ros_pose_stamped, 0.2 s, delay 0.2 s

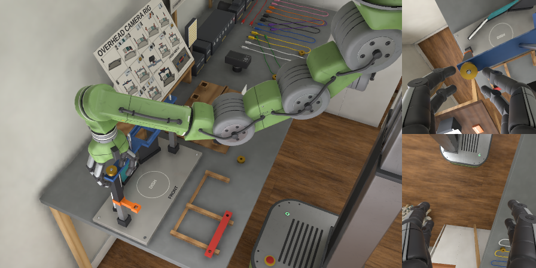R 84 -367 192, 0 0 -100, 98 17 0, 126, tips 18 -74 147, 18 74 147, -18 74 147, -18 -74 147. L 566 463 282, 0 0 -100, -46 -89 0, 44, tips 18 30 147, 18 -30 147, -18 -30 147, -18 29 147. Base. Camera 89 952 1133, 29 -62 -73, -90 -43 0
right_pose: {position: {x: 0.0843, y: -0.3675, z: 0.1916}, orientation: {x: -0.643, y: -0.766, z: 0.002, w: 0.002}}
right_gripper: {position: 0.1261}
right_thumb: {thumb_x: 0.0184, thumb_y: -0.0739, thumb_z: 0.1467}
right_index: {index_x: 0.0184, index_y: 0.0737, index_z: 0.1467}
right_middle: {middle_x: -0.0184, middle_y: 0.0737, middle_z: 0.1467}
right_ring: {ring_x: -0.0184, ring_y: -0.0737, ring_z: 0.1467}
left_pose: {position: {x: 0.5662, y: 0.4634, z: 0.2818}, orientation: {x: -0.972, y: 0.234, z: -0.001, w: 0.001}}
left_gripper: {position: 0.0439}
left_thumb: {thumb_x: 0.0185, thumb_y: 0.0298, thumb_z: 0.1469}
left_index: {index_x: 0.0184, index_y: -0.0301, index_z: 0.1470}
left_middle: {middle_x: -0.0184, middle_y: -0.0298, middle_z: 0.1467}
left_ring: {ring_x: -0.0184, ring_y: 0.0294, ring_z: 0.1467}
base: {forward: 0.0000, left: 0.0000, turn_left: 0.000}

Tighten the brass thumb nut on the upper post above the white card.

right_pose: {position: {x: 0.0842, y: -0.3676, z: 0.1915}, orientation: {x: -0.643, y: -0.766, z: 0.002, w: 0.001}}
right_middle: {middle_x: -0.0184, middle_y: 0.0736, middle_z: 0.1467}
right_ring: {ring_x: -0.0184, ring_y: -0.0736, ring_z: 0.1467}
left_pose: {position: {x: 0.5657, y: 0.4608, z: 0.2800}, orientation: {x: -0.985, y: 0.173, z: 0.000, w: 0.000}}
left_gripper: {position: 0.0296}
left_thumb: {thumb_x: 0.0185, thumb_y: 0.0208, thumb_z: 0.1469}
left_index: {index_x: 0.0184, index_y: -0.0211, index_z: 0.1470}
left_middle: {middle_x: -0.0184, middle_y: -0.0208, middle_z: 0.1467}
left_ring: {ring_x: -0.0184, ring_y: 0.0204, ring_z: 0.1467}
base: {forward: 0.0000, left: -0.0001, turn_left: 0.000}
